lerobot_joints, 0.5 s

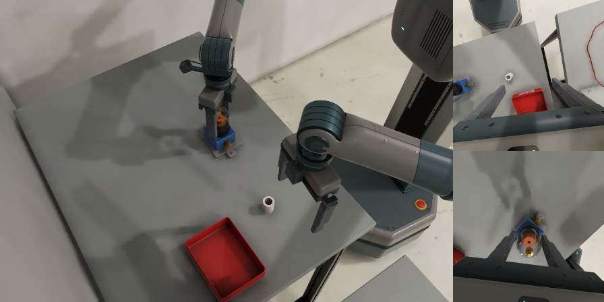R joints 93 17 -94 73 -86 88 -73, 713 -78 85, 0 -1 -100, -79 -62 0, 68. L joints 101 39 -87 81 -83 101 -137, 688 280 212, 0 0 -100, 0 100 0, 128. Torso joints 683. Camera 1019 608 1041, -24 -51 -82, -90 44 0
{"right_j1.pos": 93.1, "right_j2.pos": 17.2, "right_j3.pos": -94.3, "right_j4.pos": 72.6, "right_j5.pos": -86.5, "right_j6.pos": 87.8, "right_j7.pos": -72.9, "right_grip.pos": 53, "left_j1.pos": 100.7, "left_j2.pos": 38.6, "left_j3.pos": -86.8, "left_j4.pos": 80.8, "left_j5.pos": -83.4, "left_j6.pos": 100.9, "left_j7.pos": -136.8, "left_grip.pos": 100, "t1.pos": 683.4}

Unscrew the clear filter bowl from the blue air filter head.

{"right_j1.pos": 94.4, "right_j2.pos": 17.1, "right_j3.pos": -96.7, "right_j4.pos": 72.4, "right_j5.pos": -84.5, "right_j6.pos": 86.4, "right_j7.pos": 0.1, "right_grip.pos": 53, "left_j1.pos": 100.7, "left_j2.pos": 38.5, "left_j3.pos": -86.8, "left_j4.pos": 80.7, "left_j5.pos": -83.3, "left_j6.pos": 100.9, "left_j7.pos": -136.8, "left_grip.pos": 100, "t1.pos": 682.5}
